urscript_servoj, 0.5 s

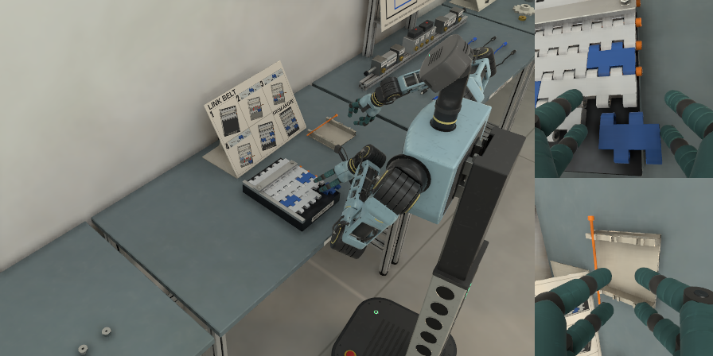R joints 45 94 -68 127 -136 49 64, 456 -392 124, 56 -10 -82, -81 15 -57, 20, tips 19 -18 131, 19 17 131, -19 18 131, -19 -18 131. L joints 21 4 -71 109 -19 -99 143, 394 -51 76, 66 3 -75, -17 -97 -19, 72, tips 19 44 131, 19 -44 131, -19 -43 131, -19 44 131. Torso joints 787. Base. Camera -188 1208 1327, 41 -62 -67, -83 -55 0
servoj([0.7805, 1.6330, -1.1901, 2.2114, -2.3670, 0.8537, 1.1103]) # right
rq_move(210) # right
set_thumb([0.019, -0.018, 0.131]) # right
set_index([0.019, 0.017, 0.131]) # right
set_middle([-0.019, 0.018, 0.131]) # right
set_ring([-0.019, -0.018, 0.131]) # right
servoj([0.3583, 0.0722, -1.2396, 1.8987, -0.3313, -1.7301, 2.4989]) # left
rq_move(92) # left
set_thumb([0.019, 0.044, 0.131]) # left
set_index([0.019, -0.044, 0.131]) # left
set_middle([-0.019, -0.043, 0.131]) # left
set_ring([-0.019, 0.044, 0.131]) # left
set_torso([0.787])
set_base([0.000, 0.000, 0.0000])

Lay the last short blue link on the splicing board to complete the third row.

servoj([0.7802, 1.6332, -1.1903, 2.2104, -2.3662, 0.8521, 1.1095]) # right
rq_move(209) # right
set_index([0.019, 0.018, 0.131]) # right
servoj([0.3422, 0.1486, -1.2085, 1.9703, -0.3169, -1.7214, 2.4735]) # left
rq_move(91) # left
set_middle([-0.019, -0.044, 0.131]) # left
